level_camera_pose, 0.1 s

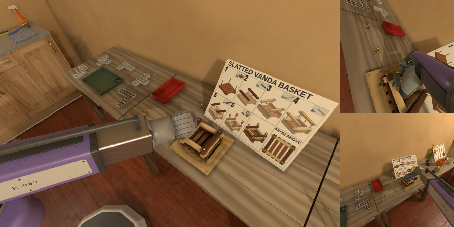R -26 604 435, -1 100 -1, 11 1 99, 0, tips 17 38 103, 20 55 102, 6 36 86, -9 31 79, -18 32 70. Base. Camera 1485, -10 73 68, 99 14 0
R493651359499600499511501599000t500500500i500500500m500500500r500500500l500500500 B500500500

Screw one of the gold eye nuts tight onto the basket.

R493651358500600499559501581000t501500502i498507505r500500499
